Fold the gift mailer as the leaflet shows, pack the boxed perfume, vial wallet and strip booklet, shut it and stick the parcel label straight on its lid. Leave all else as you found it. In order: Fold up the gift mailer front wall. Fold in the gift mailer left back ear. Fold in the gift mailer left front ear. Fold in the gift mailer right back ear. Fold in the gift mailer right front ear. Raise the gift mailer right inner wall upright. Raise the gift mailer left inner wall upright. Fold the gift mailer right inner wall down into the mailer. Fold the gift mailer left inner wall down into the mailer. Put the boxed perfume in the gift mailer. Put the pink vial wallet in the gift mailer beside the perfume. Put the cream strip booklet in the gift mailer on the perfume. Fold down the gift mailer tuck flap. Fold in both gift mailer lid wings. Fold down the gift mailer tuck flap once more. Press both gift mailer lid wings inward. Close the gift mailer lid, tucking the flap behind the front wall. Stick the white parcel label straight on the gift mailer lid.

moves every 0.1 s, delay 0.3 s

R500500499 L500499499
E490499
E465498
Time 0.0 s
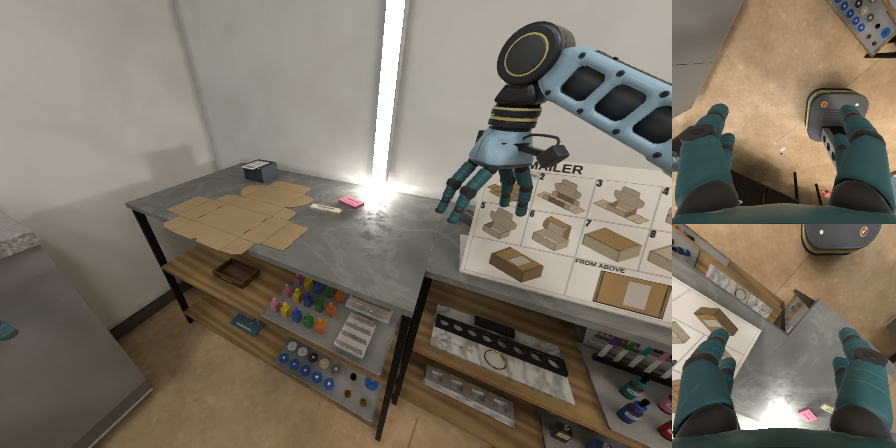C531 R565548344500600500402500481112t519434631i519566631m481566631r481434631e602528286 L383566286500600500598500519111t519566631i519434631m481434631r481566631e382527212 E490531

L501500499 E431496
R501499499 E400494
E382493
E381493
E399494
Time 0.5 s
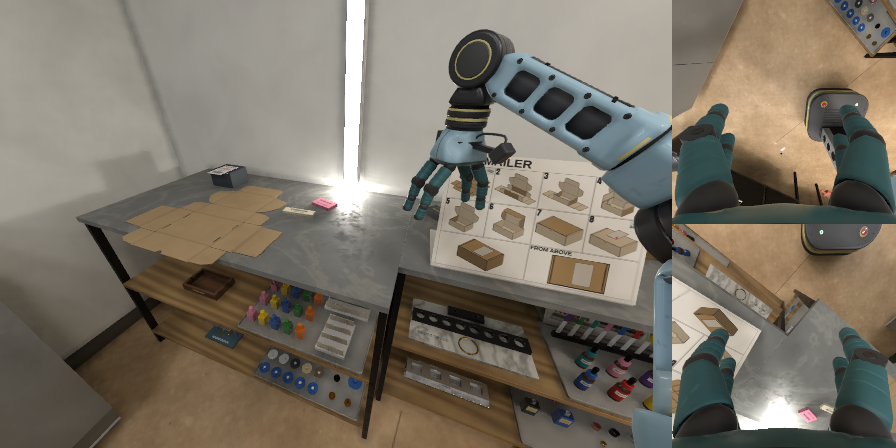C531 R538549355500600500408500460112t519434631i519566631m481566631r481434631e586528307 L373566259500600500592500540111t519566631i519434631m481434631r481566631e388528186 E477530

E433496
hold
hold
hold
hold
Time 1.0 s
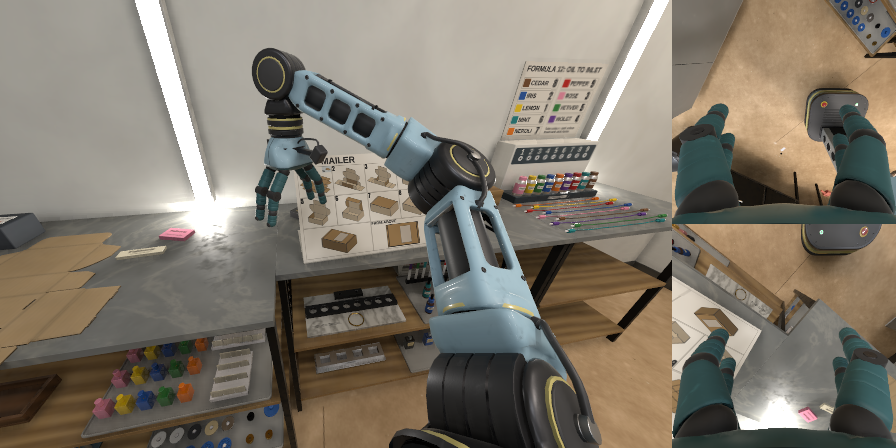C529 R475549357500600500437500422112t519434631i519566631m481566631r481434631e540529337 L372567196500600500563500578111t519566631i519434631m481434631r481566631e420528138 E449529

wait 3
E509500
E529499
E558499
E589498
E617497
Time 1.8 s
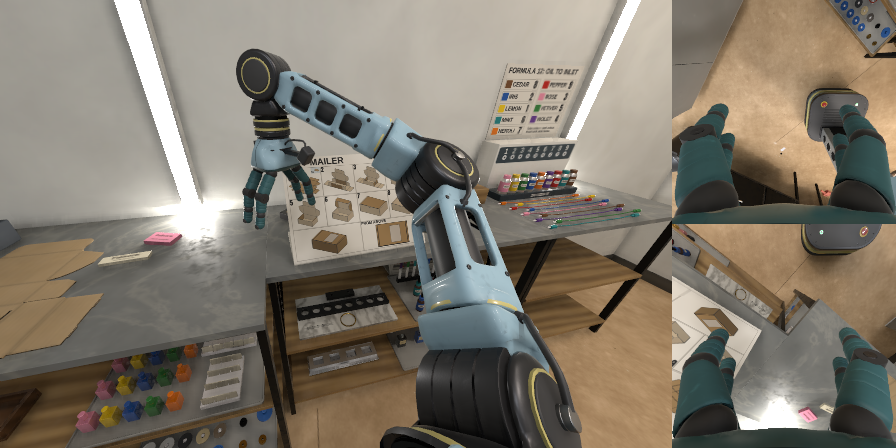C529 R481549358500600500434500425112t519434631i519566631m481566631r481434631e545529335 L371567202500600500566500575111t519566631i519434631m481434631r481566631e416528142 E452528

E640496
E657495
E667495
E670495
E665496
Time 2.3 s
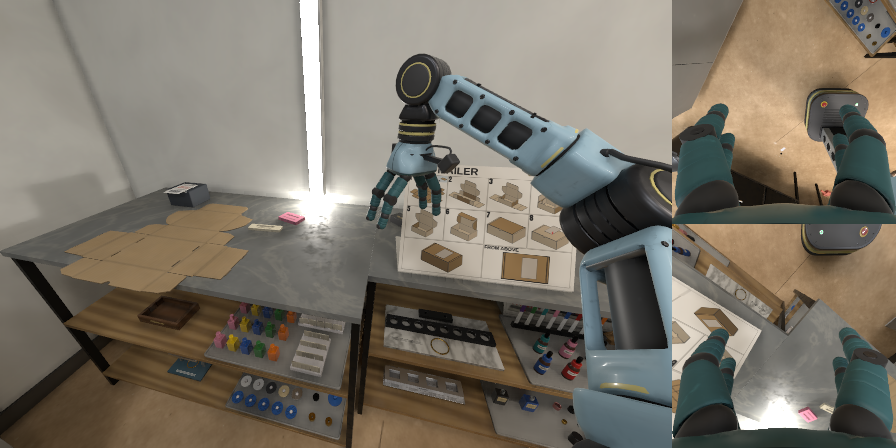C528 R556549348500600500404500473112t519434631i519566631m481566631r481434631e596529294 L378567276500600500596500527111t519566631i519434631m481434631r481566631e383529202 E485528

E652496
E632496
E607497
E576498
E545499
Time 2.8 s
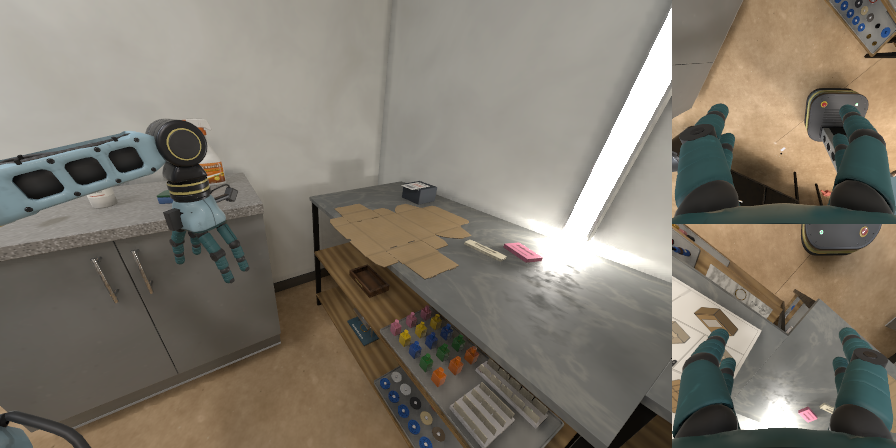C527 R628550267500600500416500554112t519434631i519566631m481566631r481434631e614529200 L457568351500600500584500446111t519566631i519434631m481434631r481566631e404529298 E533526

hold
hold
hold
hold
hold
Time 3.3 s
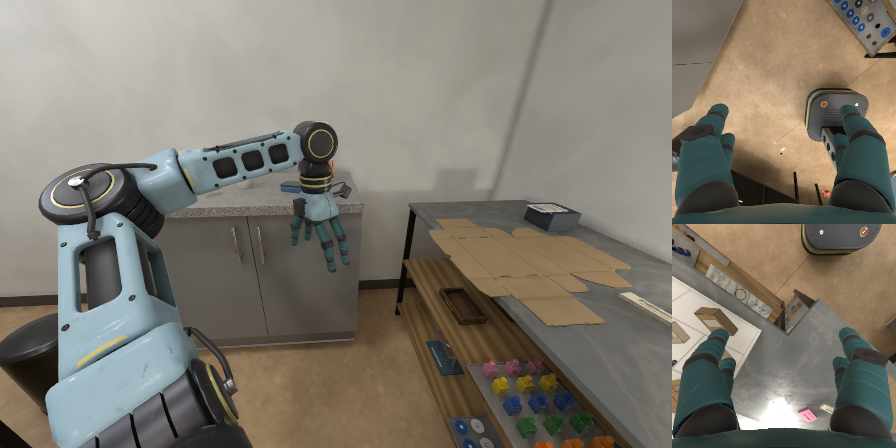C526 R634550231500600500433500574112t519434631i519566631m481566631r481434631e603530171 L492568358500600500567500425111t519566631i519434631m481434631r481566631e427529321 E549526

hold
L499499499
R499496499e500496501 L499495499e501496500
R499490499e500490501 L499489499e501489500
R499481499e500482501 L499481499e501481500
R500473499e500475502 L499473499e501474500
R500466499e500470503 L500466499e502469500
R500465499e500468503 L500465499e502467500
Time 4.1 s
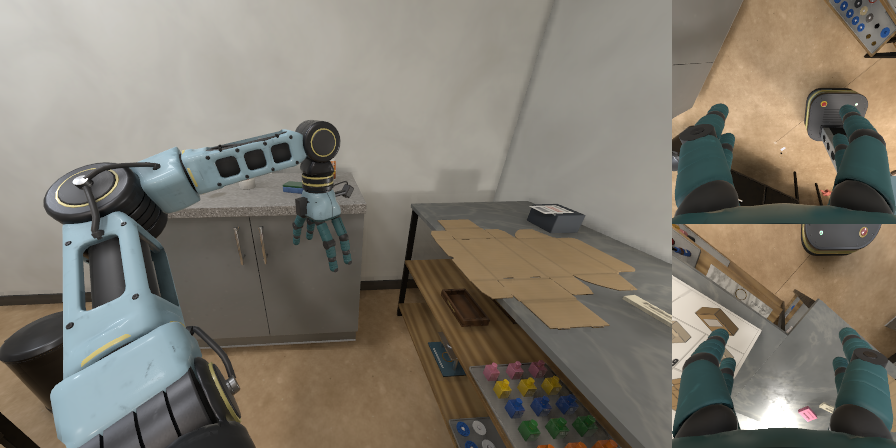C526 R634550231500600500433500575112t519434631i519566631m481566631r481434631e603529170 L492567358500600500566500425111t519566631i519434631m481434631r481566631e427529321 E549526

R499467499e500468502 L500467499e502467500
R499469499e500469501 L499469500e501469500
R499470499e500470501 L499470500e501470500
R499470499e500471501 L499470499e501470500
R499470499e500471501 L499470499e501471500
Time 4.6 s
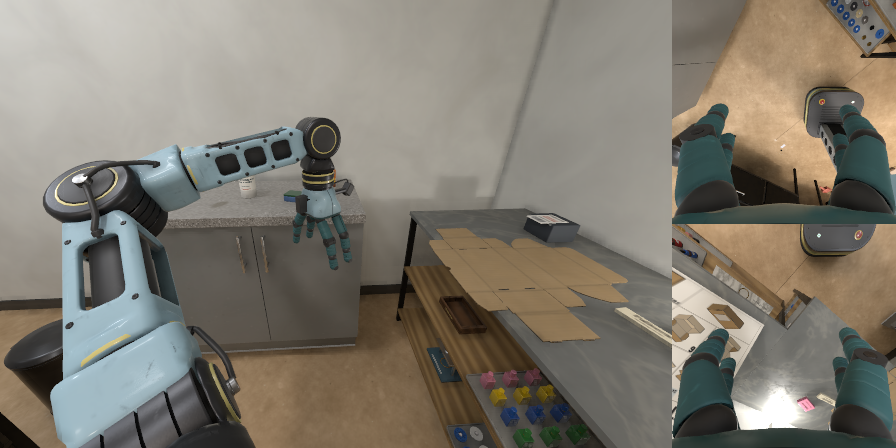C526 R634549231500600500433500575112t519434631i519566631m481566631r481434631e603529171 L492566358500600500566500425111t519566631i519434631m481434631r481566631e427529321 E549526

R499471499e500472501 L499471499e501471500
R499472499e500472501 L499472499e501472500
R500474499e501473500 L500474499e500473501
R500472499e501472500 L500472499e500471501
R500472499e501471500 L500472499e500470501
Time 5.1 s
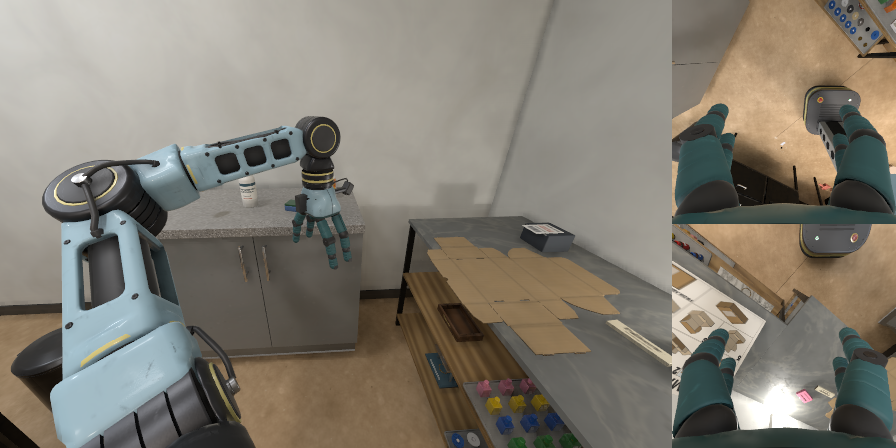C526 R634548231500600500433500575112t519434631i519566631m481566631r481434631e603529171 L492566358500600500566500425111t519566631i519434631m481434631r481566631e427528321 E549526

R499474499e501471499 L499474499e500471501
R499480499e501477498 L499480499e499477501
L499487499
hold
hold
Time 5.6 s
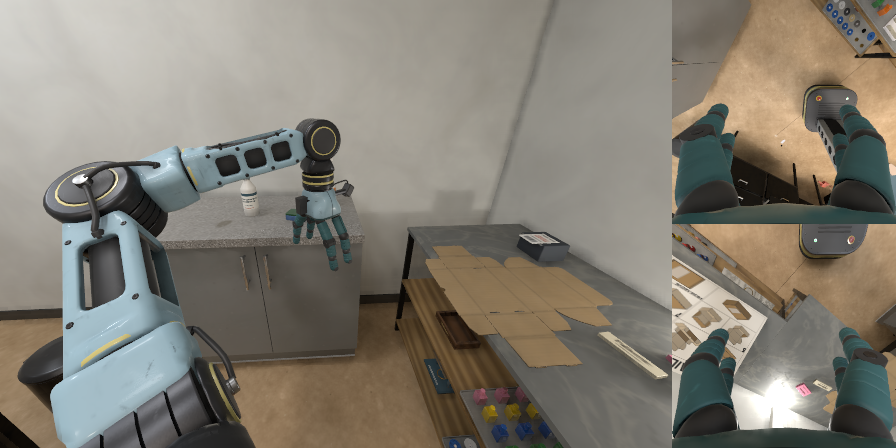C526 R634550231500600499433500575112t519434631i519566631m481566631r481434631e603530171 L492567359500600500566500425111t519566631i519434631m481434631r481566631e427529321 E549526

hold
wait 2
B502503498
B505508495
B508515490
B512521486
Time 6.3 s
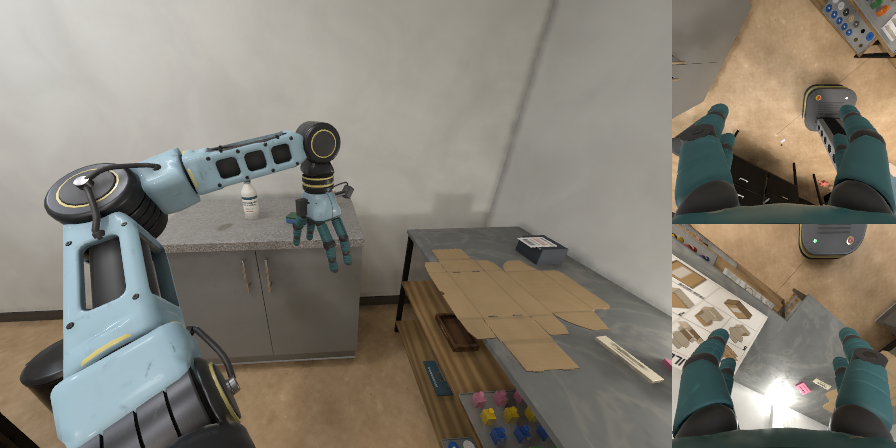C526 R634550231500600500433500575112t519434631i519566631m481566631r481434631e603530171 L492568359500600500566500425111t519566631i519434631m481434631r481566631e427530322 E549526

B515526482
B519532479
B522537476
B525542472
B528546469
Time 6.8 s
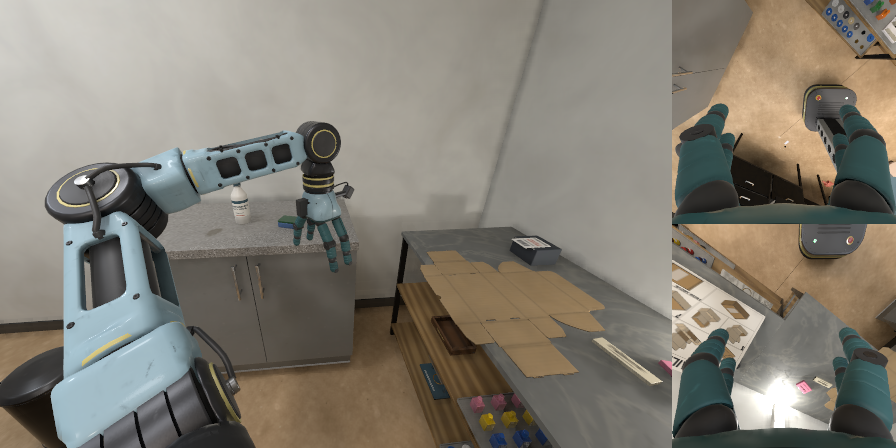C526 R634551231500600500433500575112t519434631i519566631m481566631r481434631e602530172 L492568359500600500566500425111t519566631i519434631m481434631r481566631e428529324 E549526

B530551466
B533554464
B535557461
R499499500 B537559460
B537562458
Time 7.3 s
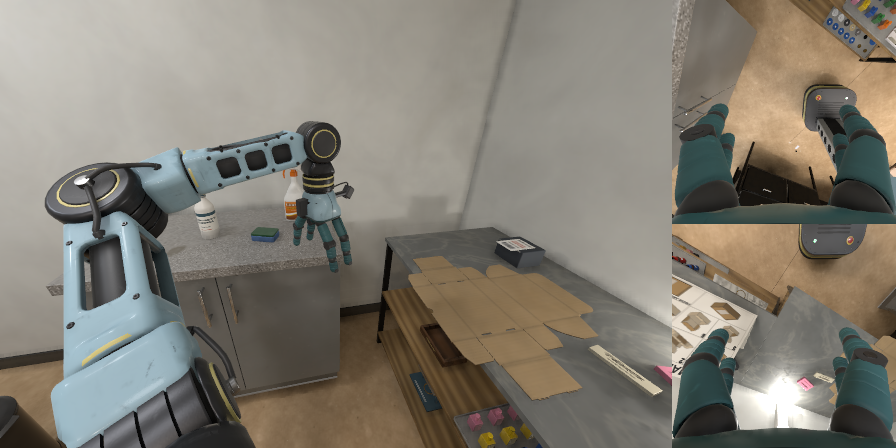C526 R634551231500600500433500575112t519434631i519566631m481566631r481434631e602530173 L492568359500600500566500425111t519566631i519434631m481434631r481566631e428529326 E549526

B538563458
B539564457
B540564457
B540564456
B539563457
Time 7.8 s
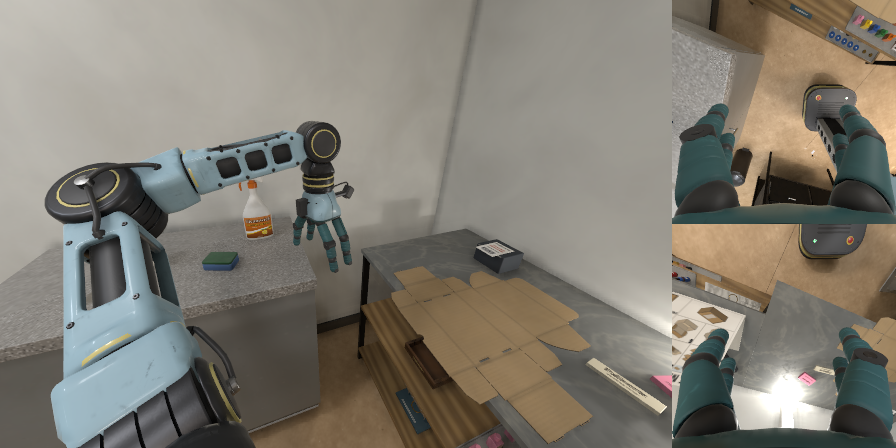C526 R634550231500600500433500575112t519434631i519566631m481566631r481434631e602530173 L492568359500600500566500425111t519566631i519434631m481434631r481566631e428529326 E549526

B538562458
B537560460
B535558461
B533555463
B531551465
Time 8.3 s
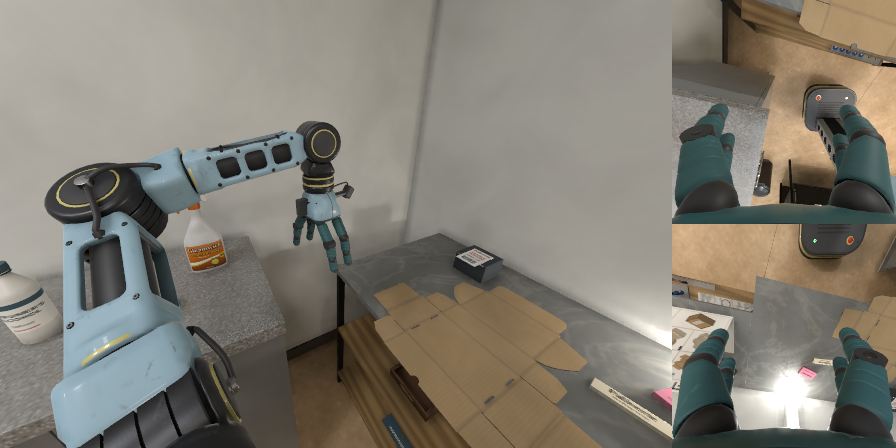C526 R634550231500600500433500575112t519434631i519566631m481566631r481434631e602530172 L492568358500600500566500425111t519566631i519434631m481434631r481566631e428529325 E549526

B529547469
B526543472
B522538475
B519533477
B516527481
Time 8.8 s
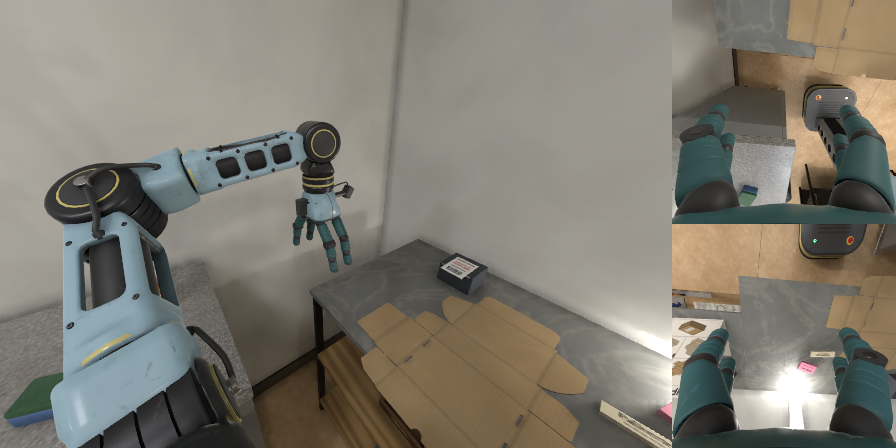C526 R634550231500600499433500575112t519434631i519566631m481566631r481434631e603530170 L492568358500600500566500425111t519566631i519434631m481434631r481566631e427529321 E549526

B513522485
B509516490
B505510494
hold
hold
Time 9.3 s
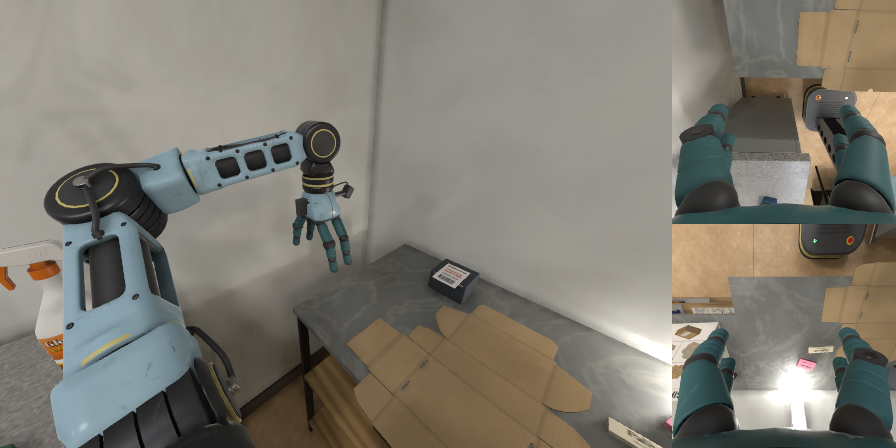C526 R634550231500600499433500575112t519434631i519566631m481566631r481434631e603530170 L492568358500600500566500425111t519566631i519434631m481434631r481566631e427529321 E549526

hold
hold
hold
hold
hold
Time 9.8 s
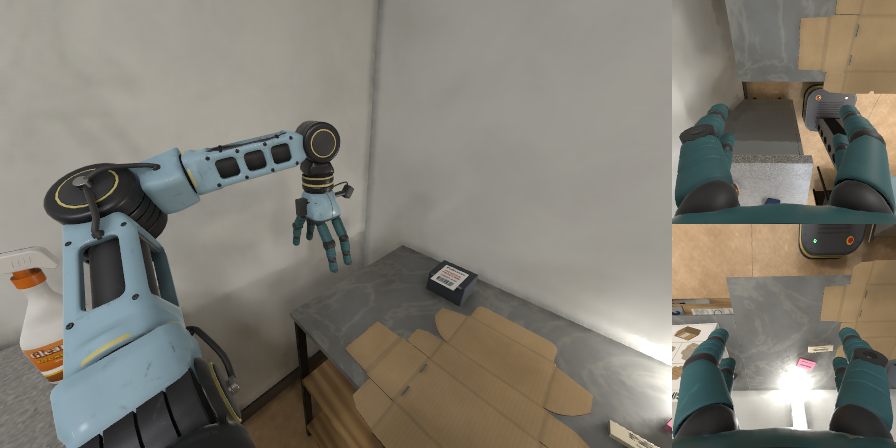C526 R634550231500600500433500575112t519434631i519566631m481566631r481434631e603530171 L492568359500600500566500425111t519566631i519434631m481434631r481566631e427530321 E549526

hold
E497502
E479513
E449532
E415555
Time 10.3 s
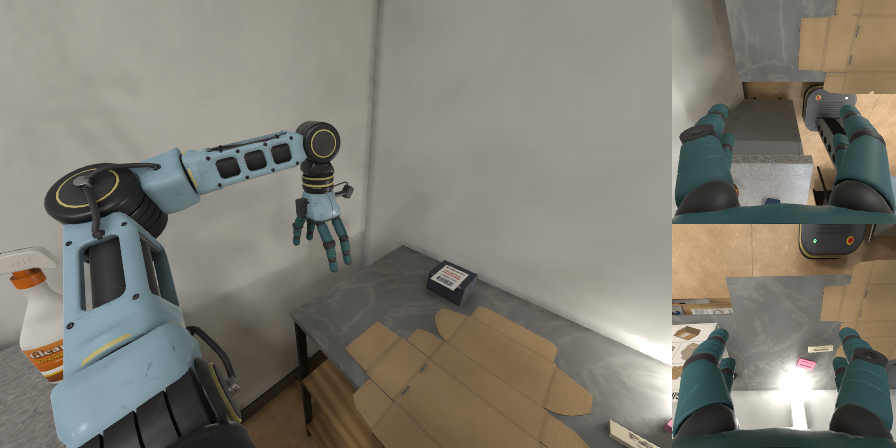C526 R634550231500600500433500575112t519434631i519566631m481566631r481434631e603530170 L492568358500600500566500425111t519566631i519434631m481434631r481566631e427529321 E549526

E389572
E378579
E386573
E411557
hold
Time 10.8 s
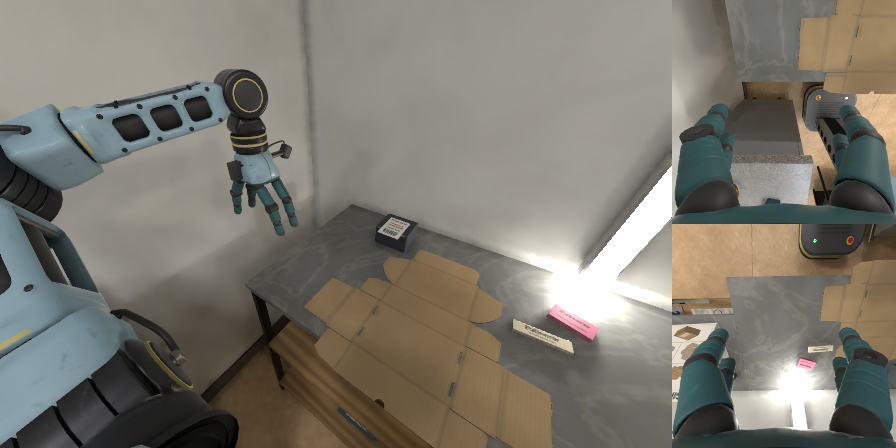C539 R625545278500600500412500547112t519434631i519566631m481566631r481434631e616525210 L447563349500600500588500453111t519566631i519434631m481434631r481566631e399524291 E529539

hold
hold
hold
hold
hold
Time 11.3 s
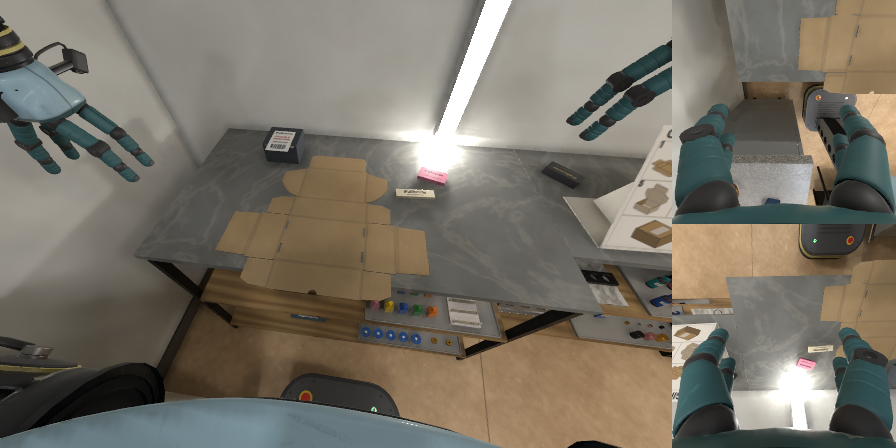C553 R598540323500600500401500511112t519434631i519566631m481566631r481434631e615520257 L406558323500600500599500488111t519566631i519434631m481434631r481566631e383519252 E507553

hold
R486513497501507502500t500508500i500492500m500492500r500508500e503500495 L510507502500500498500t500495500i500505500m500505500r500495500
R472526496501513505500t500512500i500488500m500488500r500512500 L520514506500500496500
R461538495502519507500t500511500i500489500m500489500r500511500 L528521509499500494500t500495500i500505500m500505500r500495500
R455542495502521508500t500511499i500490499m500490499r500511499e509511493 L530525510499500493500t500495500i500505500m500505500r500495500
R454543494502522509500t500511500i500489500m500489500r500511500 L532527510499500492500t500495500i500505500m500505500r500495500
R453543493502522509500t500511500i500489500m500489500r500511500 L532528509500500492500t500495500i500505500m500505500r500495500
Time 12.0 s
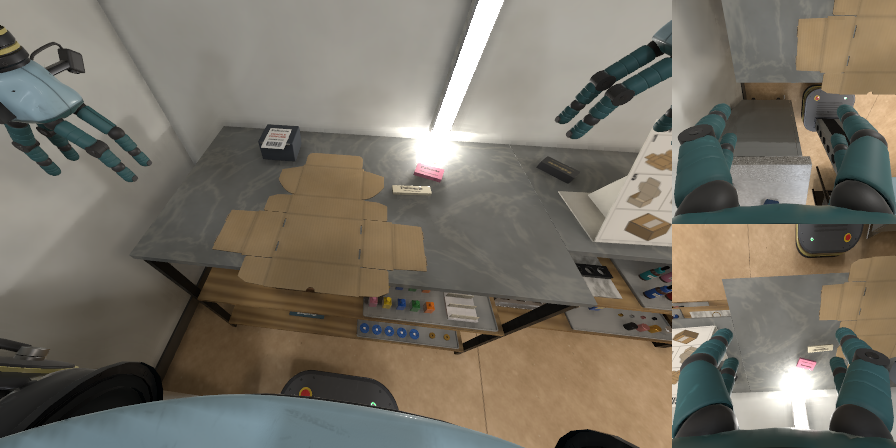C553 R591546323497600501402497521095t519445631i519556632m481556632r481444632e616521256 L411561325503600499599497488106t519561631i519439631m481439631r481561631e383519254 E507553

R453542491502522509500t500512500i500488500m500488500r500512500 L532527509500500491500t500496500i500504500m500504500r500496500
R453542490502522509500t500512500i500489500m500489500r500511500 L532525510500500492500t500496500i500504500m500504500r500496500
R453542490502521509500t500505500i500489500m500489500r500511500 L533525511500499492500t500496500i500504500m500504500r500496500
R453543489502521509500t500505500i500495500m500495500r500505500 L533525511500499492500t500496500i500504500m500504500r500496500
R453543488502520509500i500495500m500495500r500504500 L533526511500499491500t500496500i500504500m500504500r500496500
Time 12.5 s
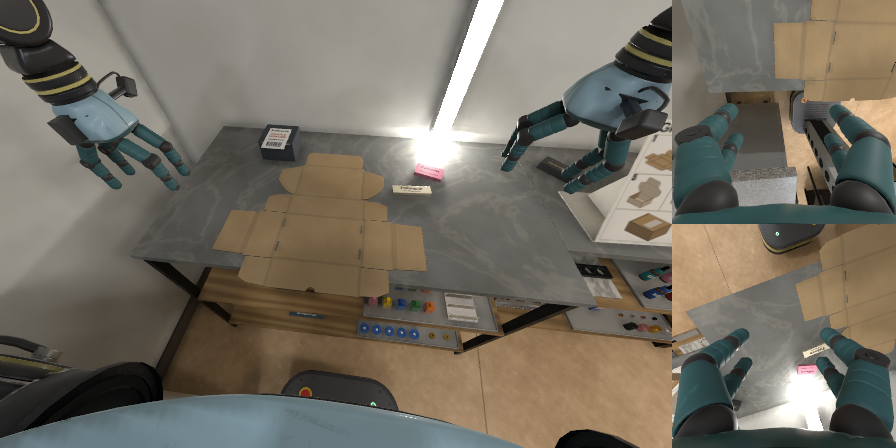C553 R575561321489599505412488546066t519460631i519542631m481542631r481458631e619525254 L422571328511599498599488488093t519554631i519445631m481445631r481555631e385519260 E507553

R452543485502520509500t500505499i500495499m500495499r500505499 L532527511500500491500t500496500i500504500m500504500r500496500
R452542483502519509500t500501500i500499500m500499500r500501500 L532527511500500492500t500495500i500504500m500504500r500496500
R453541481502519509500i500499500m500499500r500501500e497503508 L532528511500500492500t500495500i500504500m500504500r500496500
R453540480502518508500 L533528511500500492500t500495500i500504500m500504500r500496500
R453540479502518508500 L533528510500500492500t500495500i500504500m500504500r500496500
